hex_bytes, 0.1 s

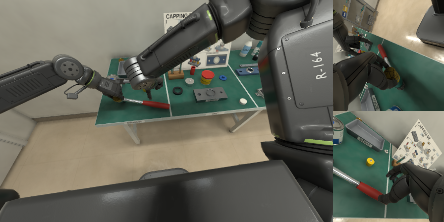R -62 374 345, 0 100 0, 22 0 98, 52, tips 12 7 104, 20 72 106, 6 72 105, -8 33 55, -18 33 50. L -224 397 332, -10 94 31, -98 -14 10, 18, tips 14 -17 104, 14 -58 106, 5 -38 53, -9 -35 47, -18 -35 43. Base. Camera 484, 0 84 55, 100 0 0

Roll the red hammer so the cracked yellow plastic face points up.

8008008008008008005A58008008008008008008008008008008008008008008007DD80C80D80982682AF5A800800800800800800800800800800800800800800800800800800
